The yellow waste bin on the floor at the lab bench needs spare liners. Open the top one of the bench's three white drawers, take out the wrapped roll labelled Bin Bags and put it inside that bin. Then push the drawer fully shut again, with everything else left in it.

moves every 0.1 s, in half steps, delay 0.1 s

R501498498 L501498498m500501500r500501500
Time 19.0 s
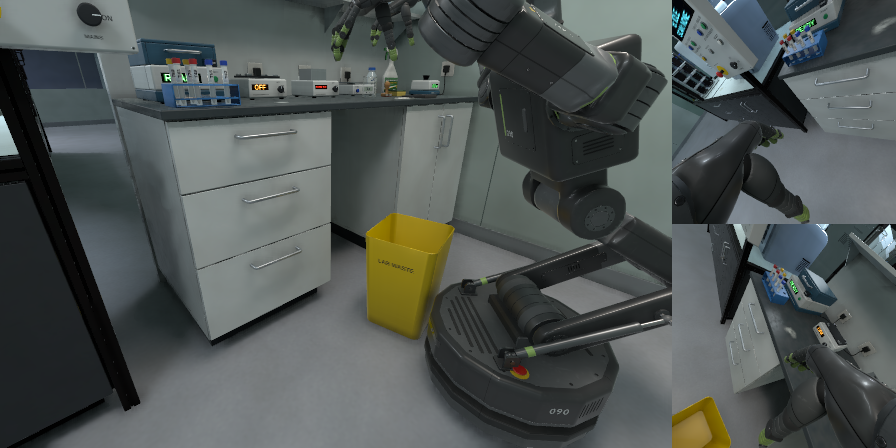C525 R541466537500600500400500506096t515488623i521606624m504606625r487607622l472604602e627454569 L511483437500600500600500495096t515512623i521394624m504394625r487393622l472396602e538475368

L496500501501502502500t500494501i500506501m500506500r500506500l500504502e501498498
L485502505504504505500t500489501i500511501m500512500r500512500l500509504e502500493
L464508513505508511500t500488501i500512501m500512500r500512500e499512490
L441516520510514518500t500487500i500512500m500512500r500512500e495524491
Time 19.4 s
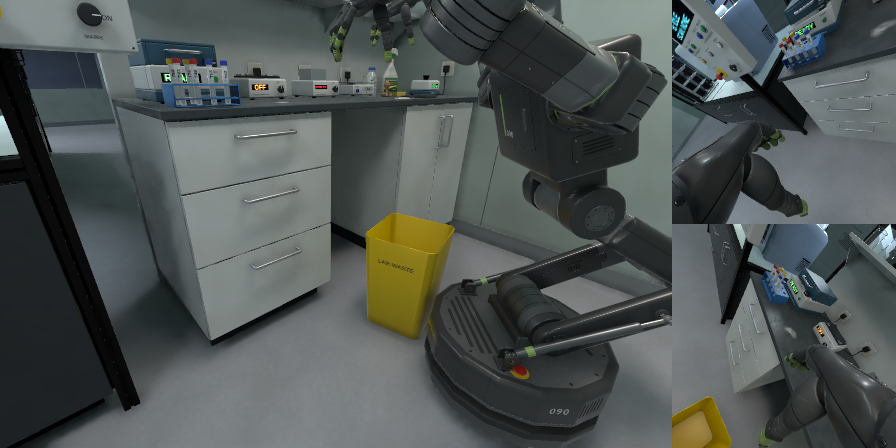C525 R541466537500600500400500506096t515488623i521606624m504606625r487607622l472604602e627454569 L509483438498600501600503493086t515504624i521404626m504403625r488402622l472402605e538475368

L423524528511518524500t500488500i500511500m500512500r500512500l501505503
L413526531515520527500t500488500i500511500m500512500r500512500l501510503
L410526534515522527500t500488500i500511500m500512500r500512500l501515503
R504496499 L406526535515522529500t500489500i500511500m500512500r500511500l500515501
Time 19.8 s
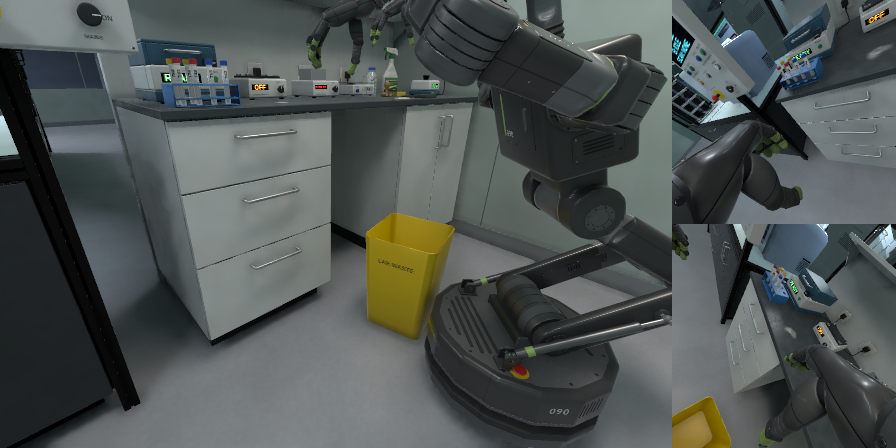C525 R541467537500600500400500506096t515488623i521606624m504606625r487607622l472604602e627454569 L492488445483598510597519482057t515489624i521418626m504418625r488417622l473412609e537482366

L406528535515522529500t500497500i500502500m500501500r500505500l500508500
L406528535515522529500t501483497i500509498m500505499r500504500l500505500
L406528535516524531500t500499500i500503500m500503500l500502500e493554504
L406528535518522530500t500498500i500503500m500502500l500502500
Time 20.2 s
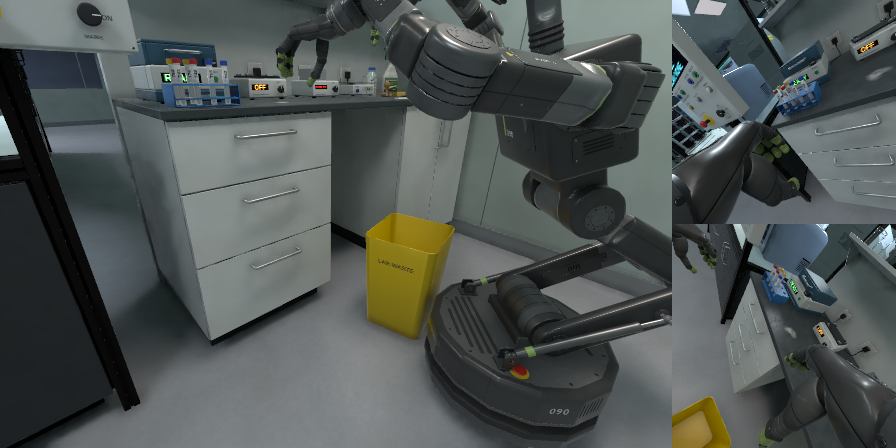C525 R541466537500600500400500506096t515488623i521606624m504606625r487607622l472604602e627454569 L472494452468592523587538470034t516475623i521428625m504425625r488426622l473424609e534493367

L408530534517522528500t501486497i500509499m500506499
L416534538515522529500t500501500i500499500m500501500
L432542546516522531500i500498500
L456554555516522531500t499510502i500495501
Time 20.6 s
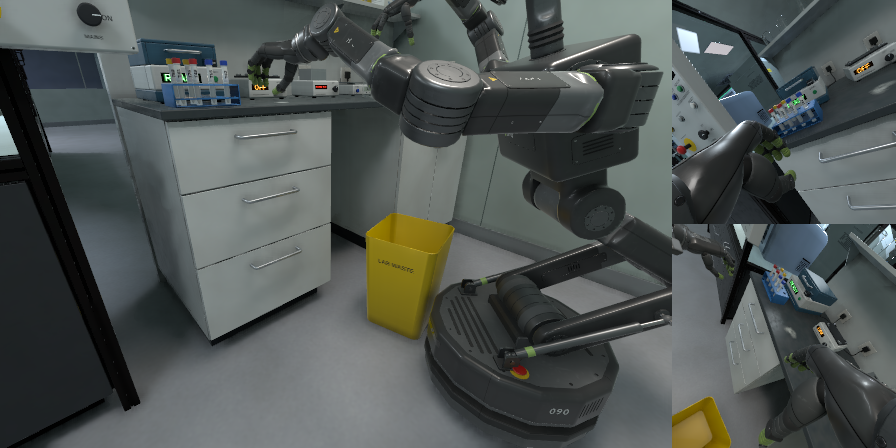C525 R541466537500600500400500506096t515488623i521606624m504606625r487607622l472604602e627454569 L454500461456582537573557462026t516471623i521431625m504430625r488427622l473425609e533503371

L478564565518522530500m500499500
L493572571517520528500m500499500
L502576575517520528500
L504576574515520529500
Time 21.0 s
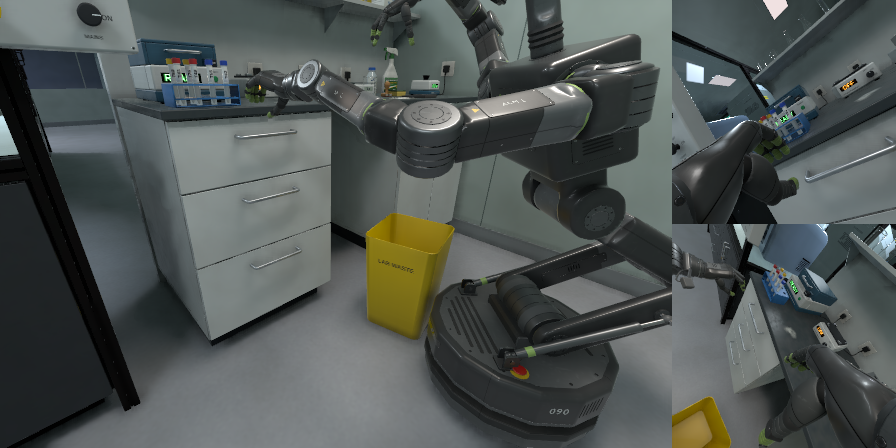C525 R541466537500600500400500506096t515488623i521606624m504606625r487607622l472604602e627454569 L449513475448567553554574459036t515479625i521428626m504428625r488427622l473425609e533516378

L498568570514518525500
L492560561510514518500
L483548553507508510500
L476536545
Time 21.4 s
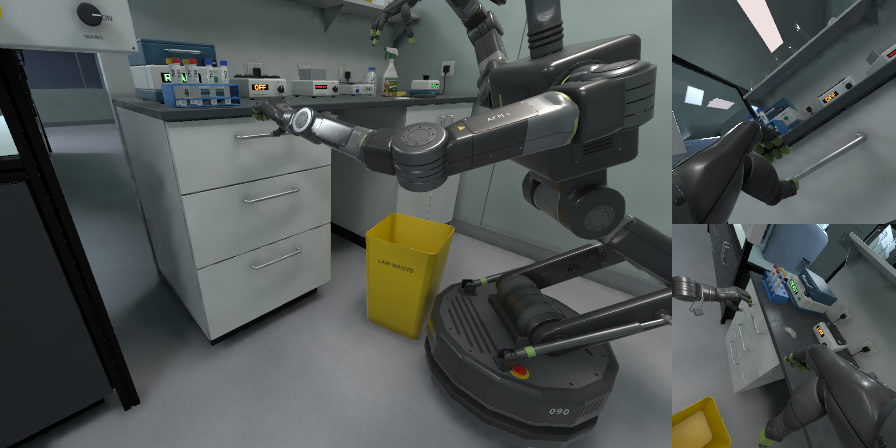C525 R541466537500600500400500506096t515488623i521606624m504606625r487607622l472604602e627454569 L447527489445555564537584460036t515479625i521428626m504428625r488427622l473425609e534526389

L474528537501500502500
L474526531
L478518524
L486512517
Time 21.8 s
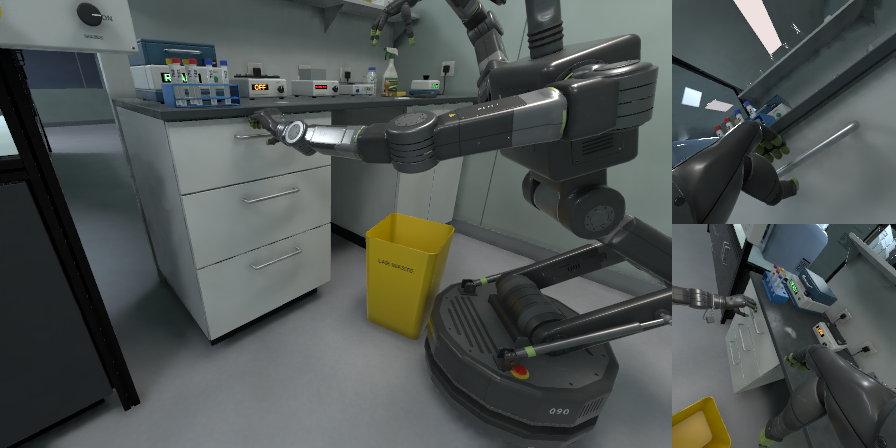C525 R541466537500600500400500506096t515488623i521606624m504606625r487607622l472604602e627454569 L442533497445553565536585460036t515479625i521428626m504428625r488427622l473425609e534522403

L494502508
hold
hold
hold
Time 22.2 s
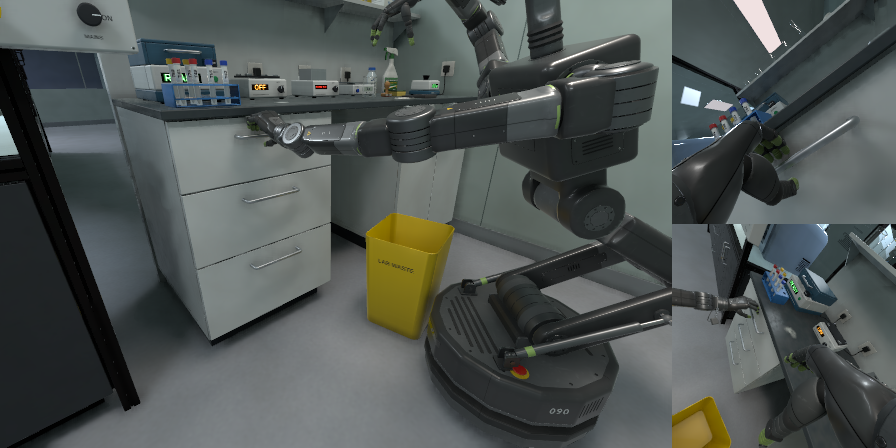C525 R541466537500600500400500506096t515488623i521606624m504606625r487607622l472604602e627454569 L440534499445553564536585460036t515479625i521428626m504428625r488427622l473425609e535519411

L503498497
hold
Lt500496500i500504500m500503500r500503500l500503500
Lt500494500i500506500m500505500r500505500l500504500
Li500506500r500505500l500504500
Lt500495500i500506500m500505500r500505500l500505500
Lt500495500i500506500m500505500r500505500l500505500
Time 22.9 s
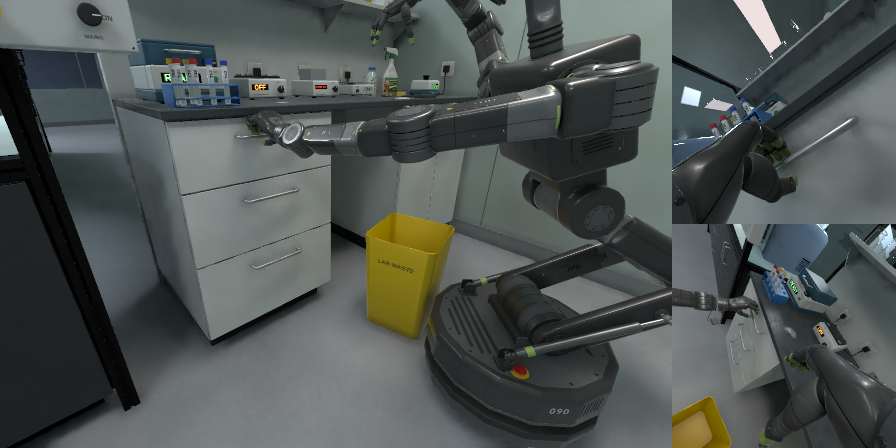C525 R541466537500600500400500506096t515488623i521606624m504606625r487607622l472604602e627454569 L440534499445553564536585460026t515474625i521433626m504432625r488431622l473429609e535519411

Lt500495500i500506500m500505500r500505500l500505500
Lt500496500i500506500m500505500r500505500l500505500
Lt500495500i500506500m500505500r500505500l500505500
Lt500495500i500506500m500505500r500505500l500506500
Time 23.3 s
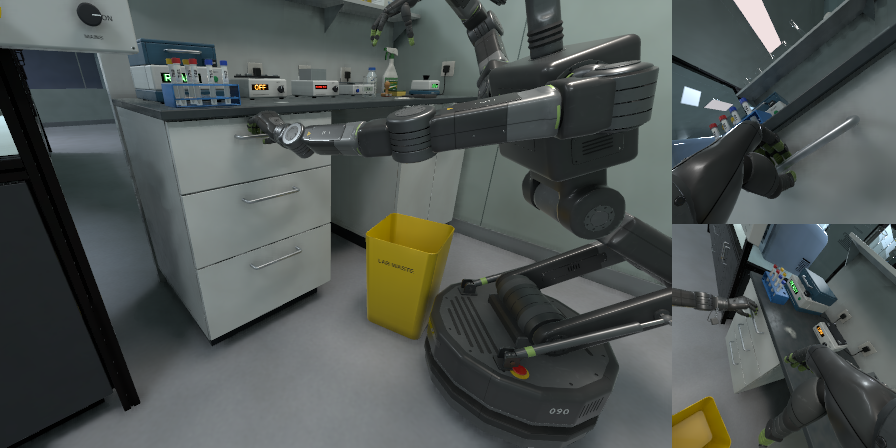C525 R541466537500600500400500506096t515488623i521606624m504606625r487607622l472604602e627454569 L440534499445553564536585460014t515468625i521441626m504438625r488437622l472435609e535519411

Lt500495500i500507500m500505500r500505500l500506500
Lt500495500m500505500r500505500l500506500
Lt500499500i500504499m500505500r500505500l500506500
L505496496m500505500r500505500l500505500
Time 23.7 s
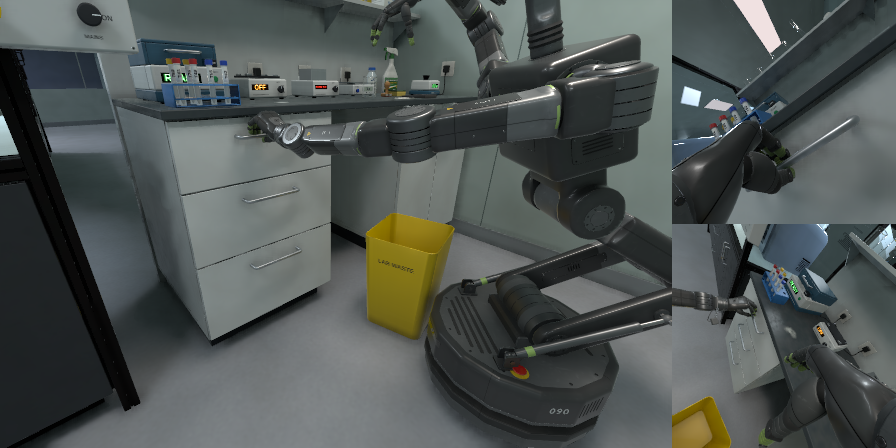C525 R541466537500600500400500506096t515488623i521606624m504606625r487607622l472604602e627454569 L440534499445553564536585460004t515464625i521447627m504444625r488444622l472442609e535519411

L508496491t501489496i499509497m500502499r500508500l501504500
L514498485t503472488i498517493m500504496l501503499
L525498473t505460478i497525488m501507495r501507497l502504498
L536498462t506458476i496526487m501507496r502509496
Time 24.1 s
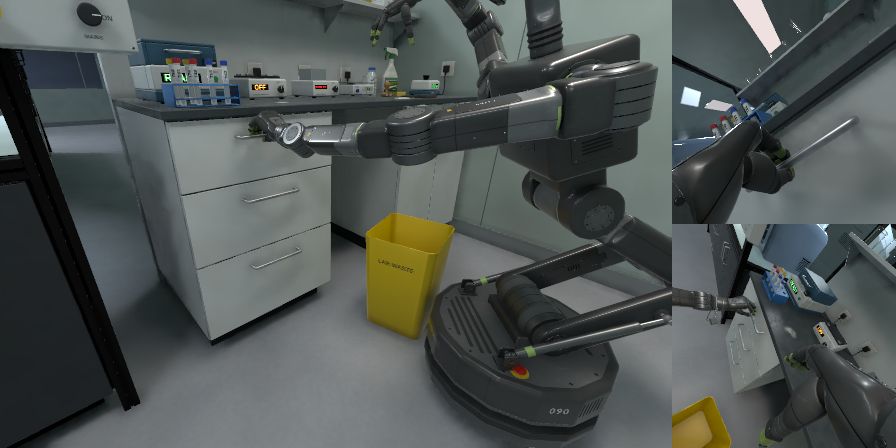C525 R541466537500600500400500506096t515488623i521606624m504606625r487607622l472604602e627454569 L441534498445553564536584460000t515462624i522448626m504449624r487449623l472445610e534520408

R503498495499500502500 L547496450
R503502497497500505500 L558496438m500506497r501507497l501503499
R501506498496498507500 L569496424
R501510498495498512500 L575494416
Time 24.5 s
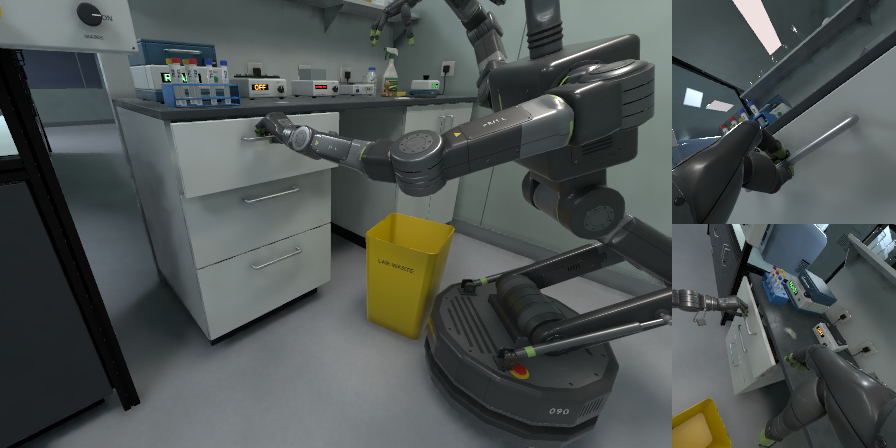C525 R541467537499600499400499506096t515488623i521606624m504606625r487607622l472604602e627455569 L449535490445554564536584460000t515461624i522449626m505451623r487451623l472445610e536532392

R499514496493498517500 L579494411
R499518496489496520500 L579494409
R499520496486494523500 L579494411
R497524497485494526500 L579494411
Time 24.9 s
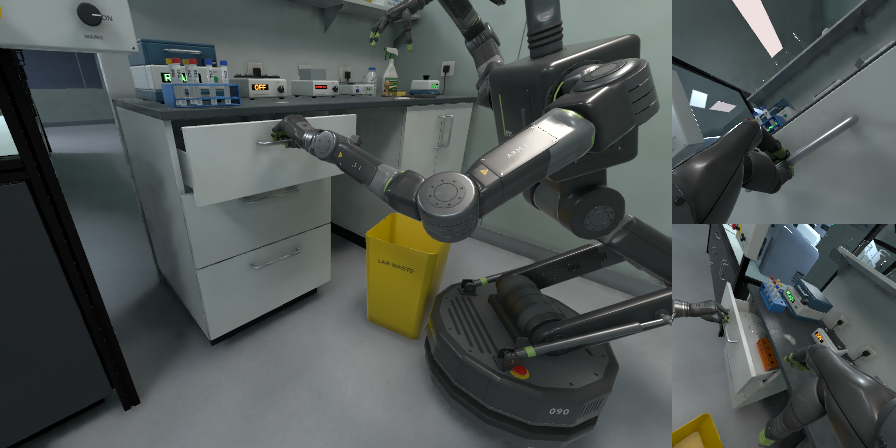C525 R540470536489599493401489504096t515488623i521606624m504606625r487607622l472604602e628463574 L464535473445553564535584460000t515461624i521449626m505451623r487451622l472445610e546545372

R496528495485496526500 L579494411
R494530494487496525500 L579494409
R489534491487494525500 L579494409
R482538489486492523500 L579494409502500499500
